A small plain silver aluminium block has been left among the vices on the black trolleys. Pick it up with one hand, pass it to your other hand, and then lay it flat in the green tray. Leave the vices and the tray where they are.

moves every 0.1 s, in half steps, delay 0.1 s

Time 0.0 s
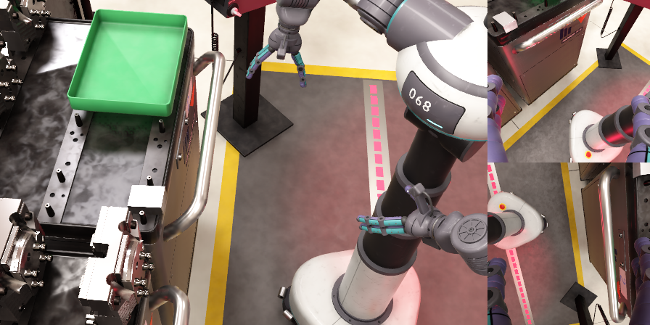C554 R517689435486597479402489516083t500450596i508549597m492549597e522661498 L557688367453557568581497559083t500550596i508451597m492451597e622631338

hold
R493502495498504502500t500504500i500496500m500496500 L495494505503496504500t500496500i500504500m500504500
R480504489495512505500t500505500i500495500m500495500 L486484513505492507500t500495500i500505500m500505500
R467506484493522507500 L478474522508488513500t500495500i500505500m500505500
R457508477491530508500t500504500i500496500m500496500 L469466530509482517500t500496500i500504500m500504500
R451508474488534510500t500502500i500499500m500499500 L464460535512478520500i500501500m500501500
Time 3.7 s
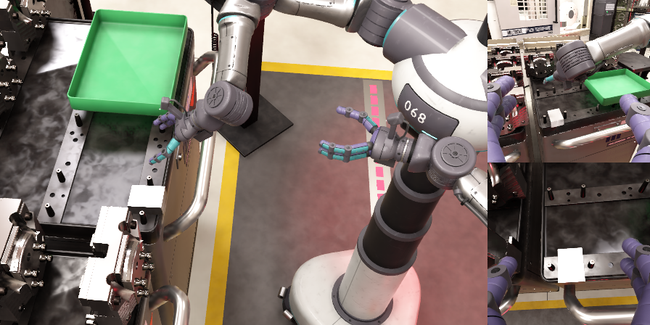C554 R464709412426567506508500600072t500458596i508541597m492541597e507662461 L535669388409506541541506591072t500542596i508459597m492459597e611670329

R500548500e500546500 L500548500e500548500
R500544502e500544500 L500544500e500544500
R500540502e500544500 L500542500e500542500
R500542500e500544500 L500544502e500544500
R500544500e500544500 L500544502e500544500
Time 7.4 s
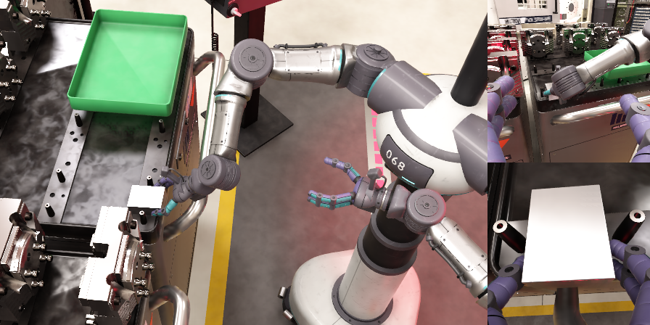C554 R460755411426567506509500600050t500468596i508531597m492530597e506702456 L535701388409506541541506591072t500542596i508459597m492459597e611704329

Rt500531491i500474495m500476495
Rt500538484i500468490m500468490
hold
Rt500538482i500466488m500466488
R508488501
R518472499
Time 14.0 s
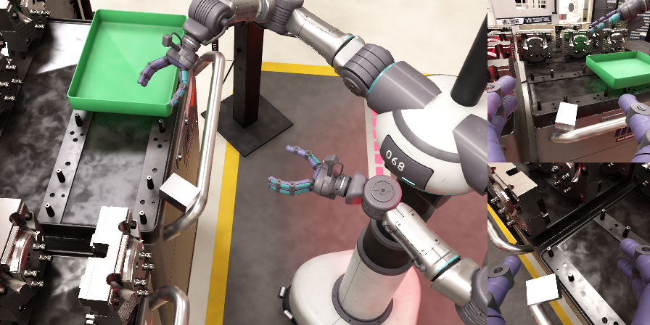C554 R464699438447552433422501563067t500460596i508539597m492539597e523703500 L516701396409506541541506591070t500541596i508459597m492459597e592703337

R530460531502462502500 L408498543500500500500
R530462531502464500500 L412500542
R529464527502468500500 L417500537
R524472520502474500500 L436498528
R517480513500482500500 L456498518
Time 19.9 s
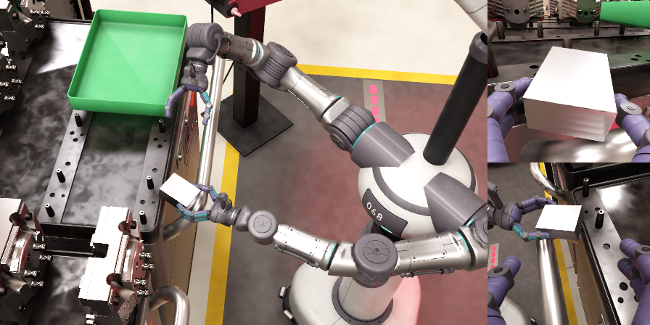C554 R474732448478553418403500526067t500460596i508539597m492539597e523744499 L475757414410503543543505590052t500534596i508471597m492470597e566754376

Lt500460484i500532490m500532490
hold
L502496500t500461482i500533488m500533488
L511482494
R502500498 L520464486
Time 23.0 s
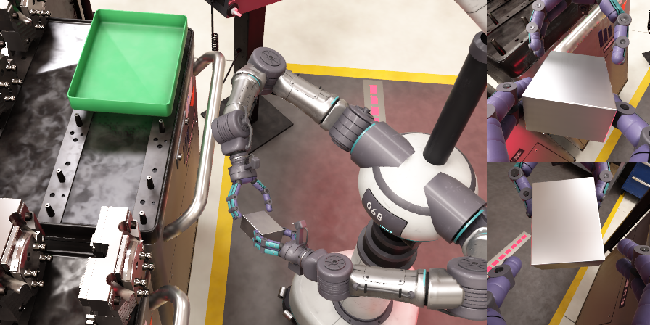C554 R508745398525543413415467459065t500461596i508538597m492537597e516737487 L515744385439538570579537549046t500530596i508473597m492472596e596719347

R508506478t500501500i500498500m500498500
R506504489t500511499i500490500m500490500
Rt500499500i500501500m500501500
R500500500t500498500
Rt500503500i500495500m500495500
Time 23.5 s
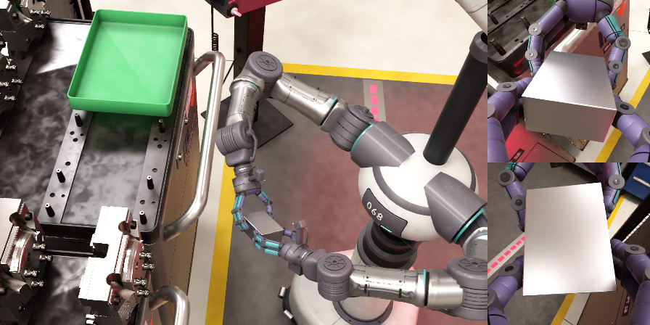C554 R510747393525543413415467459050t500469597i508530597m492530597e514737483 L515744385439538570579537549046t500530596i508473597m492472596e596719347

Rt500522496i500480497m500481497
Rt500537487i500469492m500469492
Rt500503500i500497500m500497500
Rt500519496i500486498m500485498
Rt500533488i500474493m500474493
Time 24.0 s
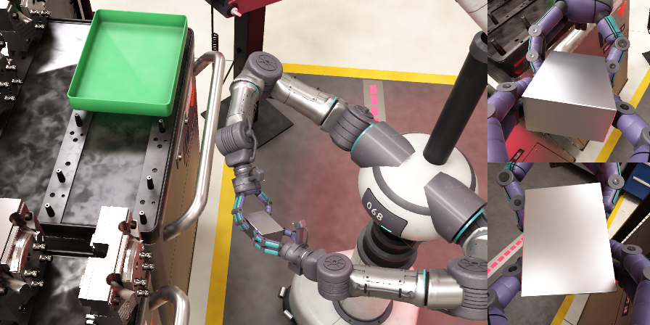C554 R510747393525543413415467459047t500470596i508529597m492529597e514737483 L515744385439538570579537549046t500530596i508473597m492472596e596719347

Rt500539482i500468490m500468490
hold
Rt500538481i500466488m500466488
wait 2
Lt500478495i500518496m500518497
Lt500501500i500501500m500501500
Li500499500m500499500
R500498500500498500500
Lt500499500i500499500m500499500
Lt500501500
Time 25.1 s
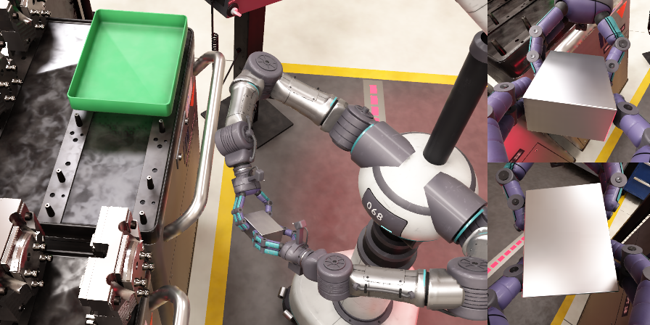C554 R510747393526543414415467458045t500472596i508528597m492529597e514737483 L515743385439537570579537550050t500532596i508470597m492470596e596719347

Lt500504500i500495500m500495500
Lt500505500i500494500m500495500
Lt500503500i500496500
Lt500501500i500498500
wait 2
L507492495t500502500i500498500m500498500
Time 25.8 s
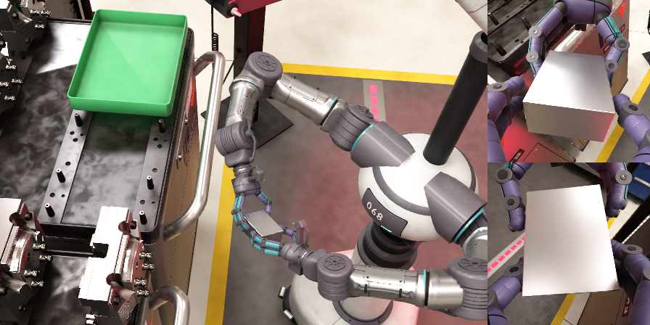C554 R510747393526544414415467458045t500472596i508528597m492529597e514737483 L515743385439537570579537549059t500536596i508465597m492465597e596719347

L517478483t500505500i500494500m500494500
R494496511500502500500 L533464470t500509500i500491500m500491500
R481490528500508498500 L550454459t500510500i500490500m500490500
R466486538499516496500 L563454452t500507500
R458484540501526494500 L569460451
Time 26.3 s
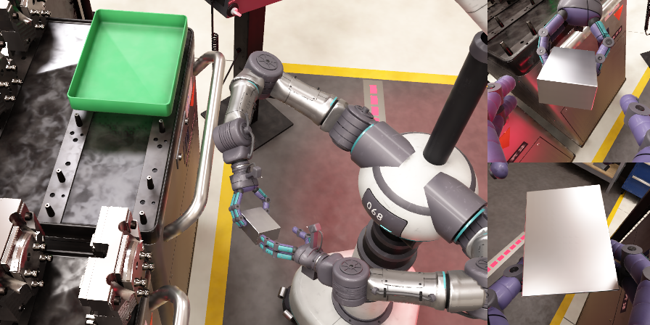C554 R508746396524543413414468460045t500472596i508528597m492529597e515738485 L522736379439537570579537550075t500544596i508457597m492457597e603716345

R454480539501532492500 L560470459
R454480537501534492500 L544478472
R453482535501536492500 L527486483
R456482536501536492500
R458482538499536492500
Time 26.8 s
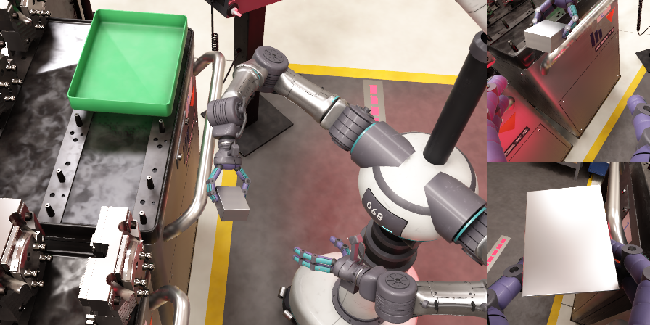C554 R495742406501543410404474487045t500472596i508528597m492529597e518740492 L535729370439537570579537550082t500547596i508454597m492453597e617713342

R458484540499536492500
R459484542501536492500
R459484544501536492500
R461484545501534492500
R464484547501534492500
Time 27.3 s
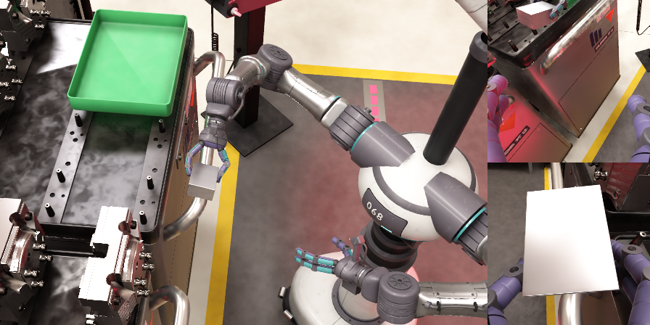C554 R483738417474544414404482519045t500472595i508528597m492529597e521743496 L536729370439537570579537549082t500547596i508454597m492453597e618713342

R466484547501536492500
R466484547499536492500
R466484549499536492500
R468484550501536492500
R471486552501536492500
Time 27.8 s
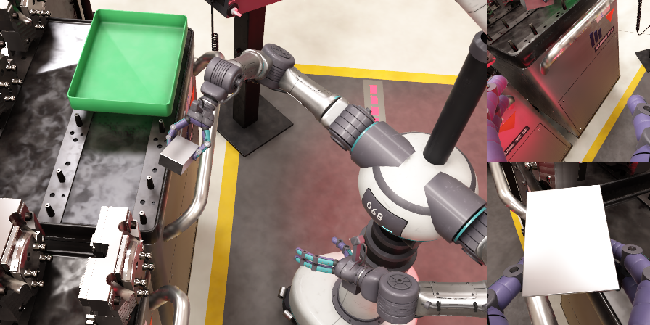C554 R472734430451547427414489550045t500472595i508528597m492529597e522744498 L536729370439537570579537549082t500547596i508454597m492453597e618713342

R473486552501534494500
R475486553501534492500
R477486553501536492500
R479486552501536492500
R481486552501536492500
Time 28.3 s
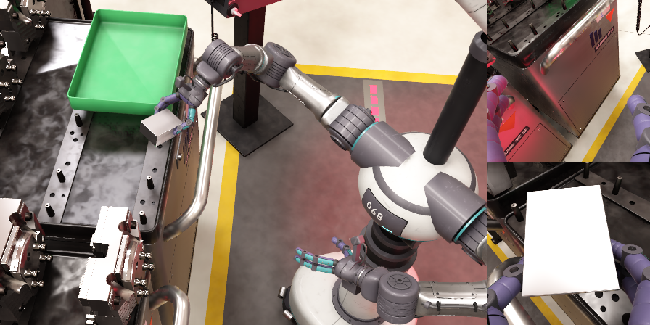C554 R464731445434553447435495576045t500472595i508528597m492529597e523743498 L536729370439537570579537549082t500547596i508454597m492453597e618713342

R481486554501536492500
R483486554501536494500
R487486553501534494500e495496493
R489486553501534492500e494492491
R489488553501536492500
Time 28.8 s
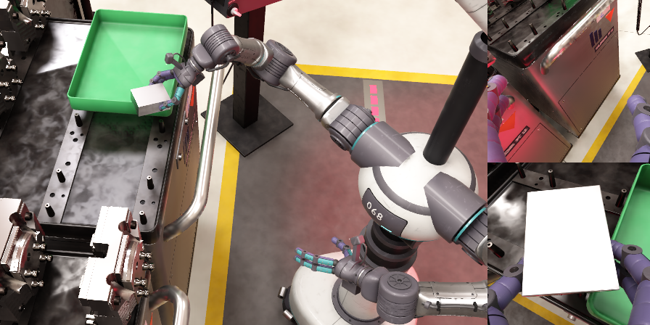C554 R459727460424558471463498593045t500472595i508528597m492529597e522741497 L536729370439537570579537549082t500547596i508454597m492453597e618714342

R493486554499536492500
R491488554501536492500
R486490557501536492500
R474500559501532494500
R454514561501524496500
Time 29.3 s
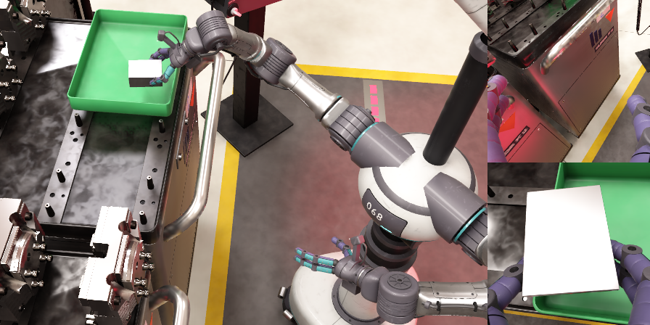C554 R455725475424565497496500600045t500472595i508528597m492529597e522737495 L536729370439537570579537549082t500547596i508454597m492453597e618714342

R448520550501516496500
R457518532
R473512517
R487504506500500502500
hold
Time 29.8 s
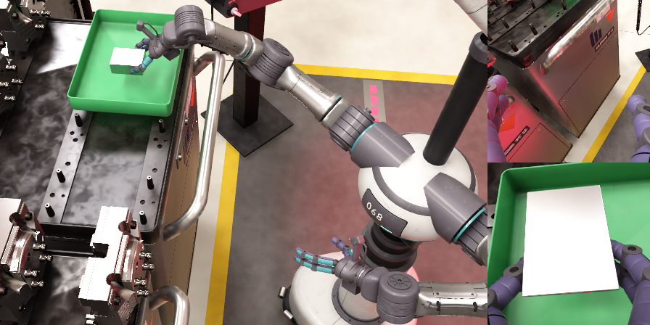C554 R444730486426567507509500600045t500472595i508528597m492529597e520734491 L536729370439537570579537549082t500547596i508454597m492453597e618714342

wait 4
R502496500
hold
hold
hold
R498518498
R496538499
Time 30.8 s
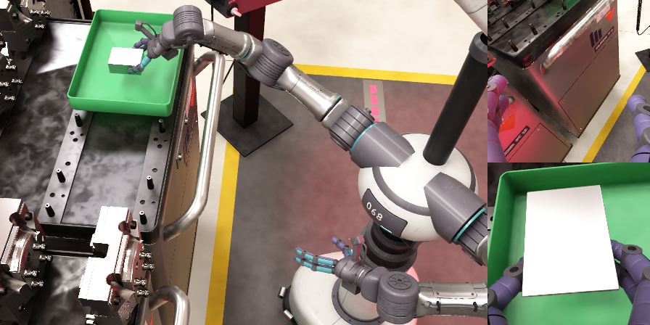C554 R443730486426567507509499600045t500472595i508528597m492529597e520734490 L536729370439537570579537549082t500547596i508454597m492453597e618714342

R492548501498502498500
R492548501
R496538499
R498526498500500498500t500538482i500466487m500466487
R500518500
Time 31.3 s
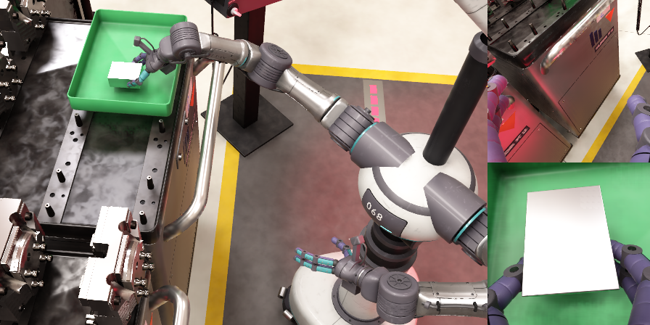C554 R442741486427567507510500599045t500472595i508528597m492529597e520740494 L536729370439537570579537549082t500547596i508454597m492453597e618714342

R500514500
R500512500
R500512500t500530490i500473493m500473493
R500508500t500511499i500490499m500490499
Rt500499500i500501500m500500501
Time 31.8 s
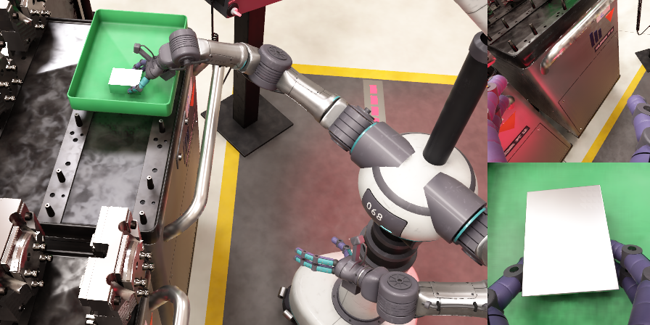C554 R441746486427568507510500599045t500472596i508529597m492529597e520742495 L536729370439537570579537549082t500547596i508454597m492453597e618714342

Rm500501500
Rt500499500
Ri500501500m500500499
Rt500498500i500502500m500502500
Rt500494500i500506500m500506500
Rt500493500i500505500
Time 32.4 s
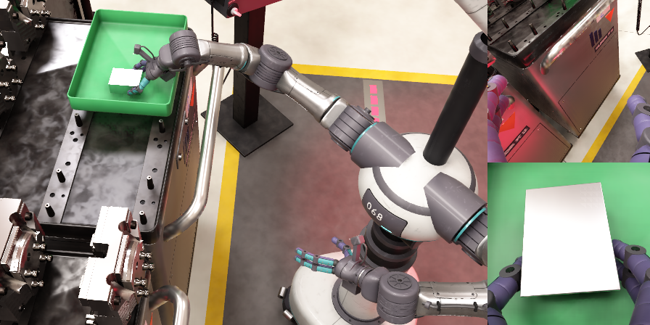C554 R441746486427568507510500599051t500469596i508531597m492531596e520743495 L536729370439537570579537549082t500547596i508454597m492453597e618714342

Rt500496500i500503500m500505500
Rm500503500
Rm500502500
hold
Rm500499500
Rm500499500
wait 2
R508482501t500496500i500504500m500504500
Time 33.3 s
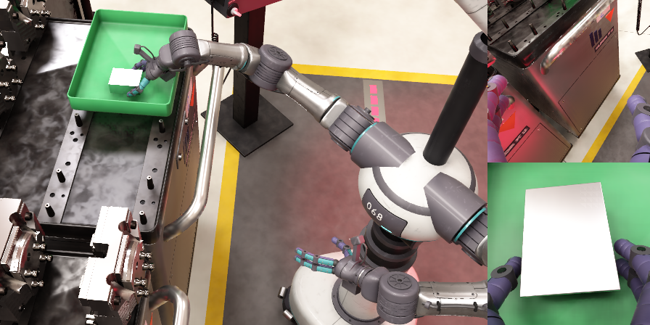C554 R441746486427568507510500599061t500464596i508536597m492537597e520742495 L536729370439537570579537549082t500547596i508454597m492453597e618714342

R514462500500500502500t500492500i500508500m500507500
R520452498501500504500t500489500i500511500m500510500
R526450497501500508500t500490501i500511500m500510500
R538446495502500514500t500493500
R546446496503500518500
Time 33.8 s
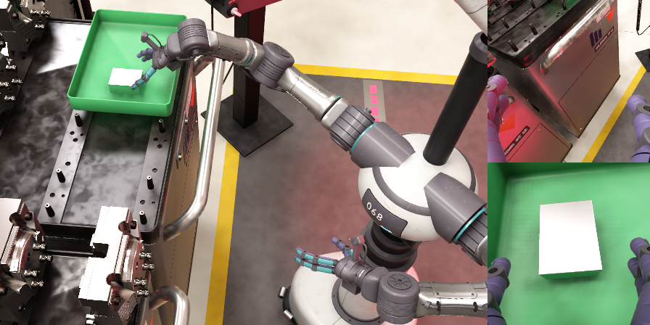C554 R446736486424565508510500599083t500452596i508548597m492548597e521741496 L536729370439537570579537549082t500547596i508454597m492453597e618714342

R552448495502500522500
R554454495503498526500
R544466496502498522500
R530476497502500514500
R514488498501500506500
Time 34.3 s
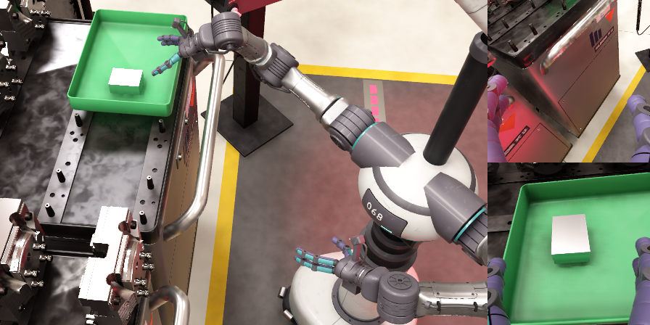C554 R459724485413548508509500600083t500450596i508550597m492550597e525746501 L536729370439537570579537549082t500547596i508454597m492453597e618714342

R504496499
hold
hold
hold
hold
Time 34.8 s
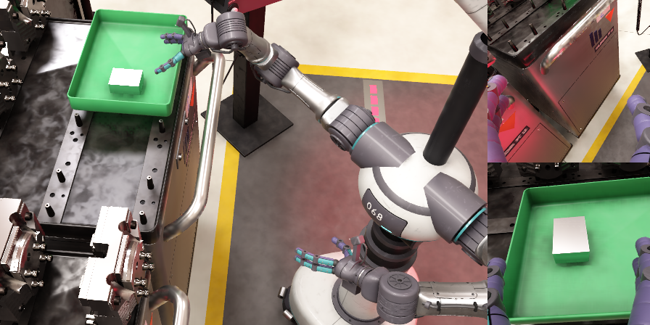C554 R460723485412547508509500600083t500450596i508550597m492550597e525747501 L536729370439537570579537549082t500547596i508454597m492453597e618714342

hold
hold
hold
hold
hold
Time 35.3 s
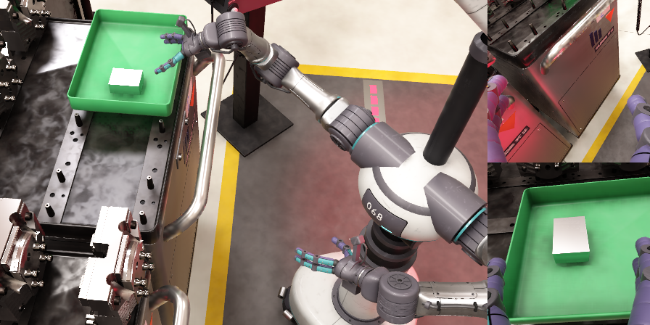C554 R460723485412547508509500600083t500450596i508550597m492550597e525747501 L536729370439537570579537549082t500547596i508454597m492453597e618714342

done
